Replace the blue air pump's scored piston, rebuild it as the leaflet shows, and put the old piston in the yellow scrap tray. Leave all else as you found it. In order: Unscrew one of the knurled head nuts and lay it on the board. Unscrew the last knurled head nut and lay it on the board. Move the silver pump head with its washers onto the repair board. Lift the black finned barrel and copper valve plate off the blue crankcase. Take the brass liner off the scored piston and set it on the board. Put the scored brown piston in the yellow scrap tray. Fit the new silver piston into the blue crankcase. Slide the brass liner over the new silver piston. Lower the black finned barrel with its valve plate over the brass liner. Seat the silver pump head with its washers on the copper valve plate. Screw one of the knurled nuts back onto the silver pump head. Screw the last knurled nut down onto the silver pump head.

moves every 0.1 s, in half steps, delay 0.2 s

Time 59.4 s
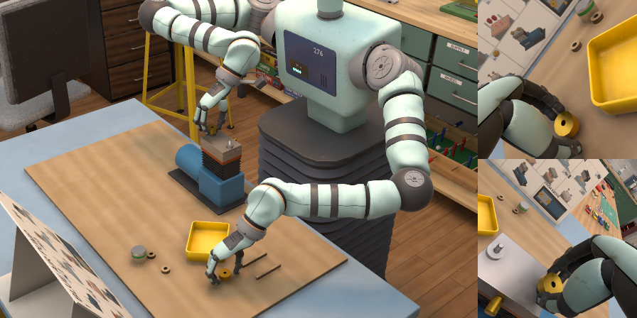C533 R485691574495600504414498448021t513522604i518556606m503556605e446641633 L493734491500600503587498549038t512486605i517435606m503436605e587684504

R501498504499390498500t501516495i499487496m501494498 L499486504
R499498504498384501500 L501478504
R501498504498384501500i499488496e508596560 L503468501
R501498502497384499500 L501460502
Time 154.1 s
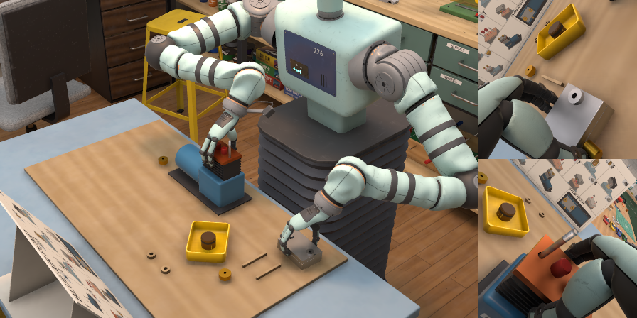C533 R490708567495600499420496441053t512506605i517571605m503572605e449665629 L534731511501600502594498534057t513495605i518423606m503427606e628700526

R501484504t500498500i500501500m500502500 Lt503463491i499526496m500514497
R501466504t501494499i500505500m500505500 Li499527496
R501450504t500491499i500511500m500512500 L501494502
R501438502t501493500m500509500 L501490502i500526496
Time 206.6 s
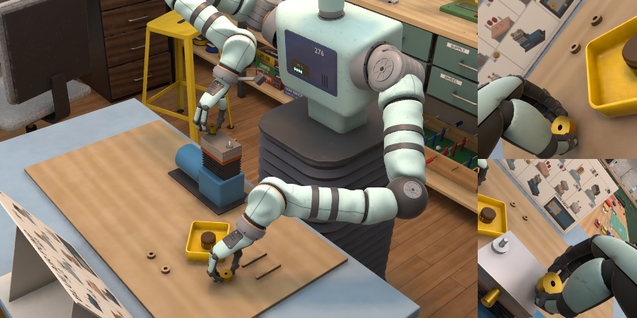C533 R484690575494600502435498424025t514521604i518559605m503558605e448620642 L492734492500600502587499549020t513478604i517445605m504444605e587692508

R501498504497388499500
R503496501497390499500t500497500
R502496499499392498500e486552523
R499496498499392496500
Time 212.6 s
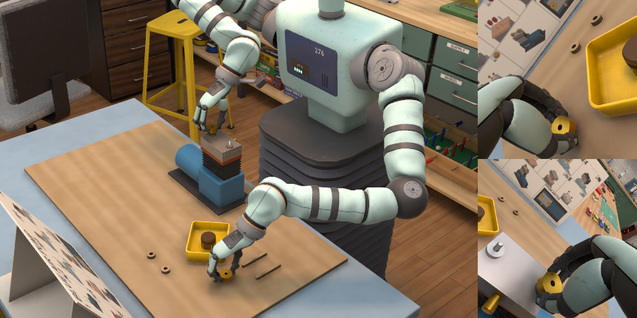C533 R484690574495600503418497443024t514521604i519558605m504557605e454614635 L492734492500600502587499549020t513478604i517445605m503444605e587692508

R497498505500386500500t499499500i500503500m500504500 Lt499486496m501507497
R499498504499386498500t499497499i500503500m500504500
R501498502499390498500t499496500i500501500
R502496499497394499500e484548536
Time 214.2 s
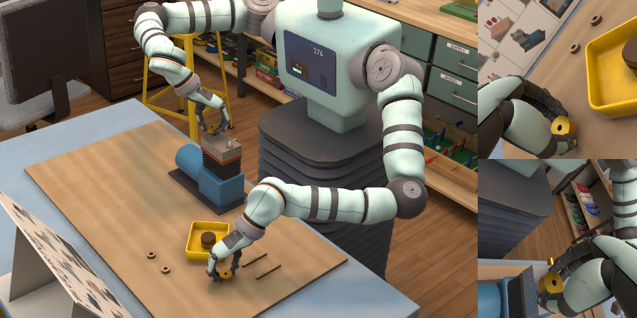C533 R480691573500600495594499465022t512523604i518558605m503558605e440647647 L492734492500600502587499549020t512478604i518446605m504444605e587692508

R501496502498612501500
R501498502497608499500i499491498
R501498502496604499500
R501496502497604499500
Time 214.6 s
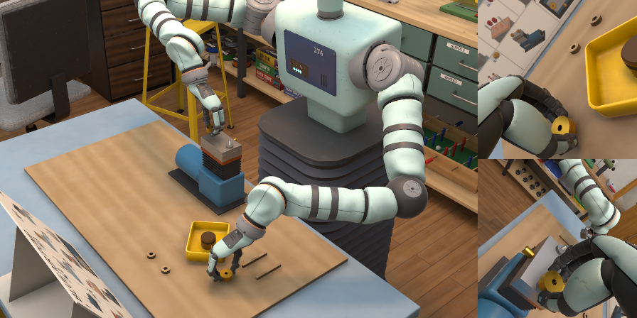C533 R482691575495600498526499403021t513524604i518559605m503557605e440635658 L492734492500600502587499549020t512478604i518446605m504444605e587692508

R501498502498608501500 Lt503484495
R500498500498612501500
R500496500498614501500
R500498500500614500500
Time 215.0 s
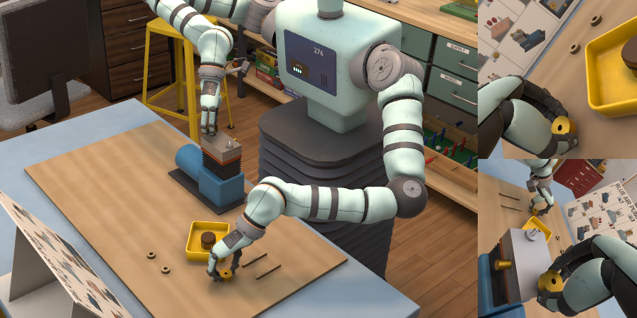C533 R483691575494600501456498410021t513524604i518558605m503556604e444625648 L492734492500600502587499549020t514478604i518446605m504444605e587692508

R500496500501582502500
R499496503499534503500 Lt500485496m500507497
R497496503500508500500
Rt502514496i500494499m500499500
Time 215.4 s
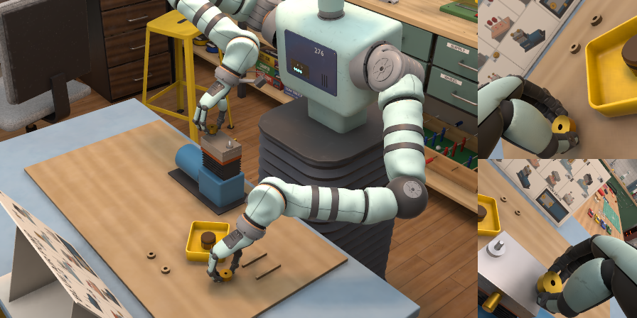C533 R484691574495600503414497449022t512522604i518557605m503556604e454614634 L492734492500600502587499549020t514477604i518445605m504444605e587692508

R499498503
R501498502500500500500
hold
hold
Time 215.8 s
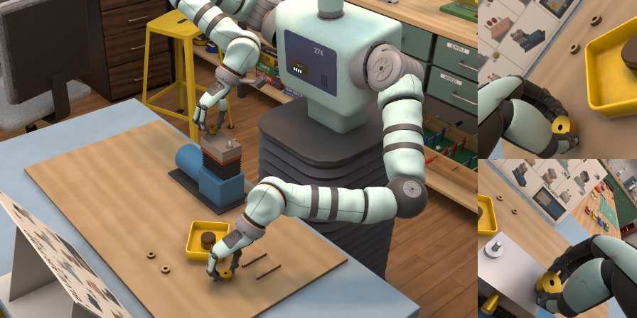C533 R484691575494600503414497450022t513522604i518557605m503555604e455614633 L492734492500600502587499549020t514478604i518445605m504444605e587692508

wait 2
Rt501507498i500497499m501500500
R499498503501490497500t501500500i500499500m500499500
R499498503501448497500t500499500i500501500m500501500
R501498502501408497500t500499500i500502500m500502500
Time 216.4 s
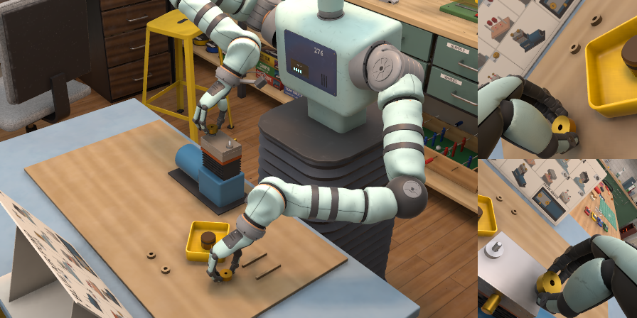C533 R484691575494600503415497447023t513521604i518557605m504556604e454614634 L492734492500600502587499549020t514478604i518445605m504444605e587692508

R500500506499390498500t499498500i500503500m500503500
R498498507499386498500t499498500i500503500m500503500
R499498504499390498500t500495500i500504500m500505500
R503496501499394496500t500496500i500504500
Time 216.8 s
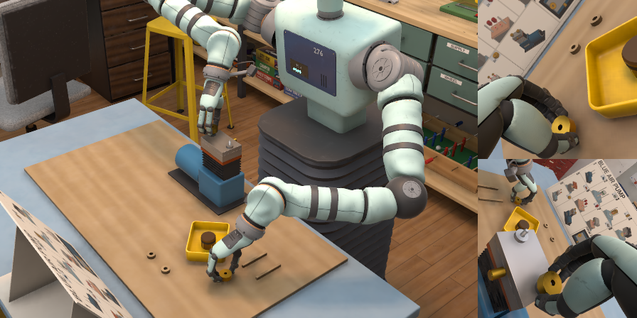C533 R482691576493600500487499401029t513519605i518561605m503559605e442629653 L492734492500600502587499549020t514478604i518446605m504444605e587692508

R502496499499396496500i499503500m500503501
R499496498497396497500t500502500i499500500m500501501
R499496498497394497500t500506500i500493500m500496501
R502494499499388496500i500490500m500495500
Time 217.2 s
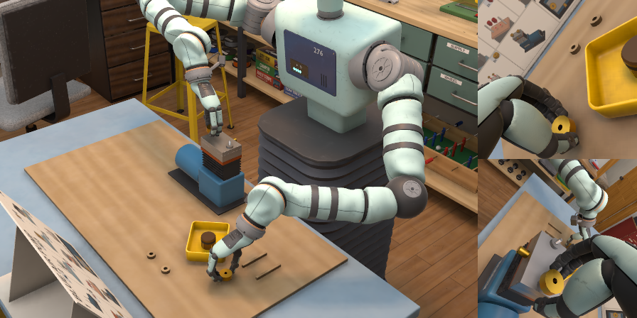C533 R480691575495600496561500421034t513517605i517564605m503562605e440637658 L492734492500600502587499549020t514478604i518446605m504444605e587692508

R503494501501386496500t500505500i500495500m500494500
R503496501501386496500t500504500i500501500m500499500
R503496501499416498500t500503499i500497499m500498499
R501496502500462500500t501507498i500494498m500497498
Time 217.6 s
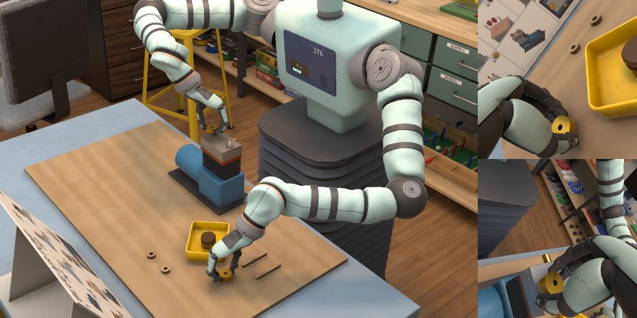C533 R480691573502600495599498486025t513522605i518560606m503559606e442647643 L492734492500600502587499549020t514478604i518446605m504444605e587692508

R501498504500520500500t501512496i500491498m500495498
R501498504500576500500t501509498i500493499m500497499e484490557
R499496504501606502500t500508498i499495499 Lt499485495i499508498
R499498504498614501500t501509498i499494499m501497500
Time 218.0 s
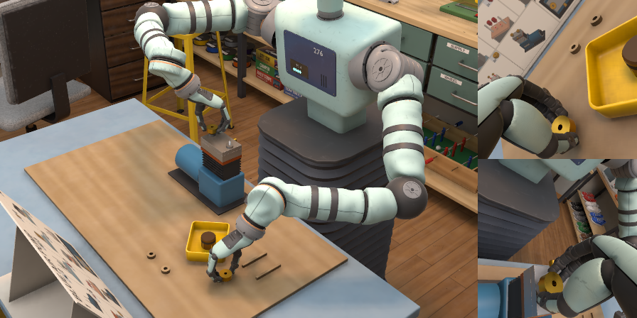C533 R480691573500600495594498465022t513523604i518558605m503557605e441646645 L492734492500600502587499549020t514478604i518446605m504444605e587692508

R499498503498614501500t501510497i499493498m501496499
R499496503498610501500t502511497i499492498m501495499
R499498503497606499500
R499498503497604499500i499491498
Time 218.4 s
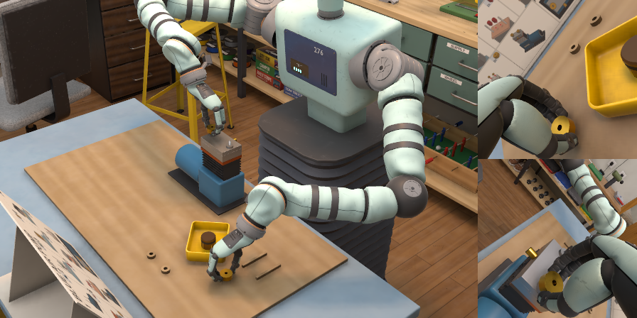C533 R481691575495600497545499411022t513524604i518558605m504558605e440635658 L492734492500600502587499549020t513478604i518446605m504444605e587692508

R499498503498606501500t500510497
R501498502498610501500
R501498502498614501500
R499498503498616501500
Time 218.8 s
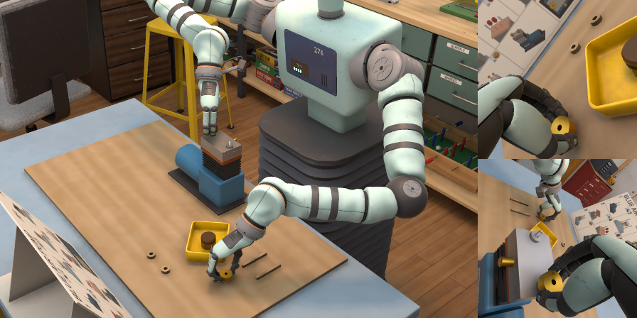C533 R483691575495600501456498410021t514523604i518558605m504557605e444625651 L492734492500600502587499549020t513478604i518446605m504444605e587692508

R499496503499600503500t499507498i500495499m500498499
R499496503501554502500t500502500i500499500m499500500
R499496503501500502500t500501500i500502500m500501500
R497498505500442500500t501500500i500503500m500502500
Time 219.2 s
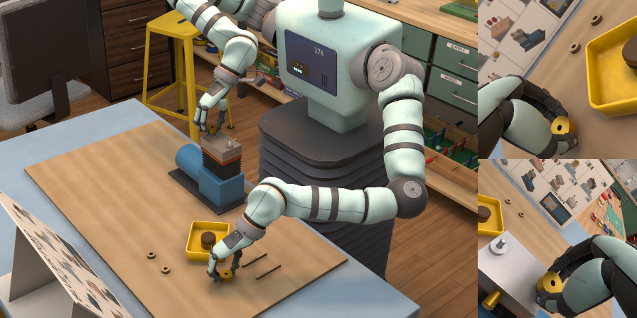C533 R485691574495600503415498448022t513522604i518557605m504557605e455613634 L492734492500600502587499549020t513478604i518446605m504444605e587692508

R497498505499404498500t501499500i500503500m501503500
R499498504499388498500t500498500i500503500m500504500
R501498504498386501500t500497500i500503500m500504500
R501496502497390499500
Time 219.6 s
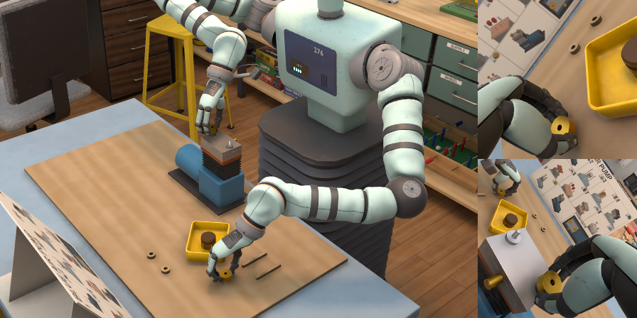C533 R483691576494600502460499408027t515520604i518561605m504559605e444625649 L492734492500600502587499549020t513478604i518446605m504444605e587692508

R500496500497392499500m500502500
R499494498497392499500e486558515
R499496498497392499500t498502500i500498500m500498500
R500498500499390496500t498504500i500496500m500495500
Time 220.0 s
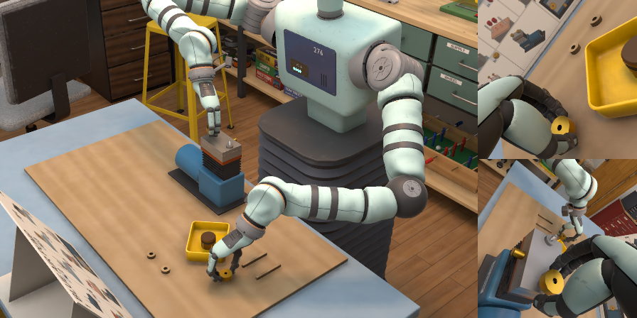C533 R481691575495600497540500408032t514518604i518563605m504562605e440635658 L492734492500600502587499549020t513478604i518446605m504444605e587692508

R500494500499388496500i500496500
R503494501499386496500t500504500i500501500m500495500 Lt502485496
R503496501499390498500t500501500i500499500m500499500
R503498501500428500500t500502499i500497499m500499499
